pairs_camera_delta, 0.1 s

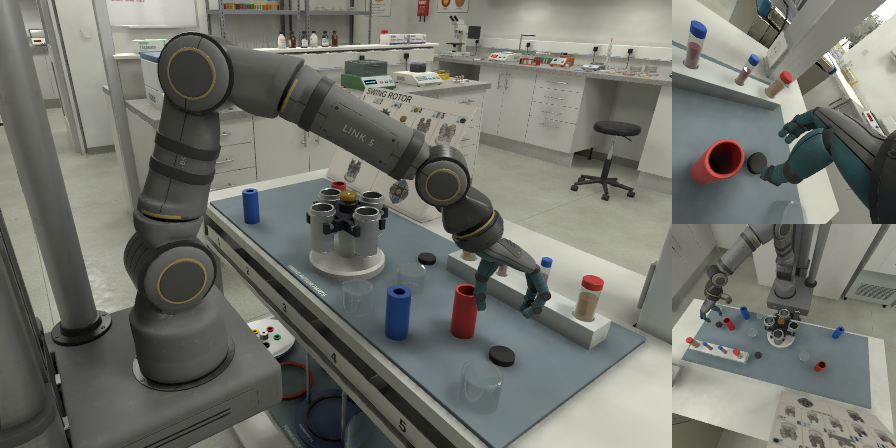R 235 113 643, -1 91 42, 99 6 -11, 47, tips 12 10 105, 18 69 106, 4 69 105. Base. Camera 462, 1 -91 -42

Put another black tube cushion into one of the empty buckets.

position x=+5 y=+30 z=+1 rotation rx=-0.2 ry=-1.2 rz=-0.8 grip=-1 thumb thumb_x=+0 thumb_y=+0 thumb_z=+0 index index_x=+0 index_y=+0 index_z=+0 middle middle_x=+0 middle_y=+0 middle_z=+0 | base forward=+0 left=+0 turn_left=+0.0
